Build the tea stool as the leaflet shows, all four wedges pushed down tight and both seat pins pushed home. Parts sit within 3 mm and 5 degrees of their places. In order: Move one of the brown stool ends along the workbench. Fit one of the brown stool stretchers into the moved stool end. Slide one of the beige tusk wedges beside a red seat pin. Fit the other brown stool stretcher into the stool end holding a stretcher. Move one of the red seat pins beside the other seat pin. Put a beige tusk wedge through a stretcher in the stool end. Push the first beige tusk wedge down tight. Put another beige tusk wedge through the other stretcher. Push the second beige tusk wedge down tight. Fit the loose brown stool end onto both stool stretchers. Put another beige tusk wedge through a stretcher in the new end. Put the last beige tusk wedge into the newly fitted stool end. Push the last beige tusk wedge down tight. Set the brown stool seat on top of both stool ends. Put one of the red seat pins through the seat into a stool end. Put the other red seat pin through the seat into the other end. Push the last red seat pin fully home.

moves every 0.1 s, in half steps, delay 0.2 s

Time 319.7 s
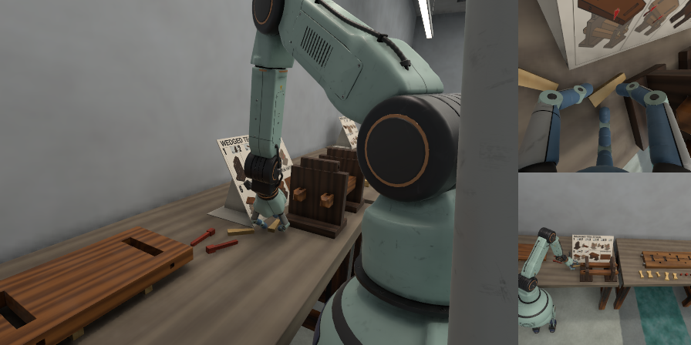C514 R516594460517582555595471514040t500472647i524514647m476514646e511460404

R503504501500500500500t500499500
hold
hold
R500504500t500505501i495497500m505497500
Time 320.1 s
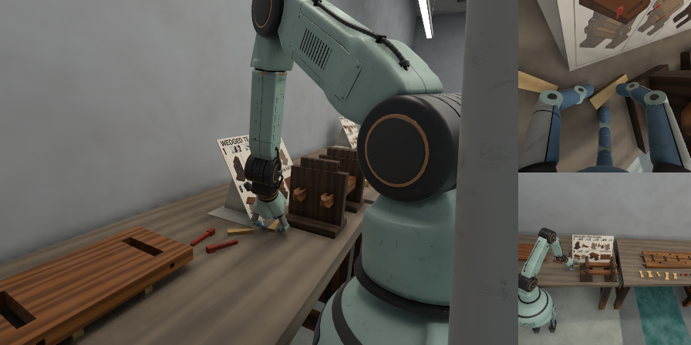C514 R516595461517582555595471514039t500473646i524514647m476514646e511460404

Rt500511501i489494500m510494500
Rt500511501m510494500
Rt500502499i495497498m504497499
R502498499t500505497i493495496m508495496
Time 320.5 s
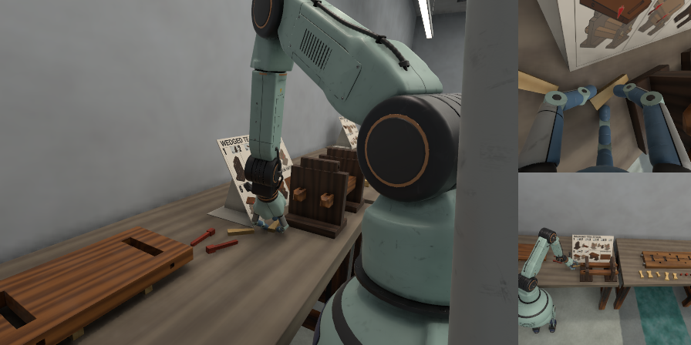C514 R516595461517582555595471514022t500482647i516510647m482511647e511460404

R500488500i493496496m508494495
R499474503t500504498i498499499m503497498
R498458501t500503499m501496499
R500450500
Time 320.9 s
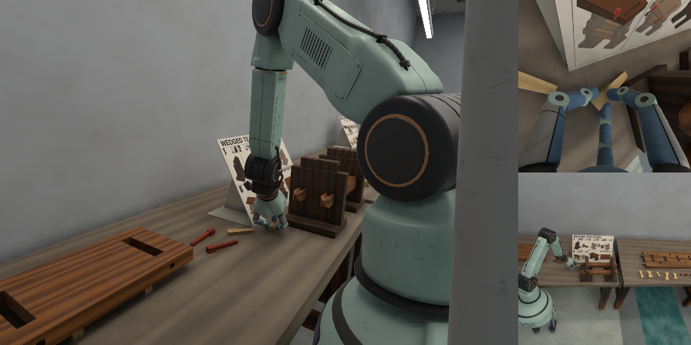C514 R516592461517582555595471514016t500482646i509506644m485511646e512458402

R500458500m502495499
R500472500
R500486500
hold
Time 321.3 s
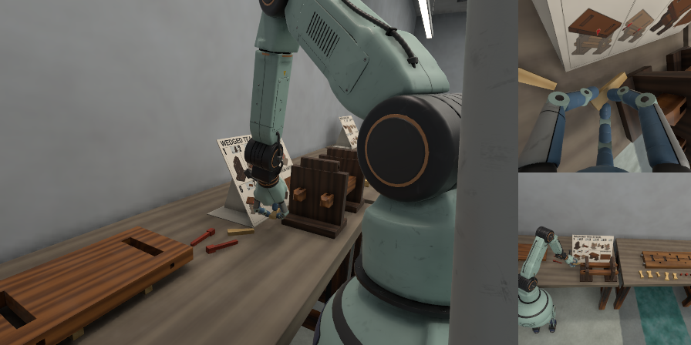C514 R516583461517582555595471514018t500481646i511507644m484510646e514451398

hold
R519500485492514510500
R539500472484530520500
R540496469481536526500i499499500m503495498
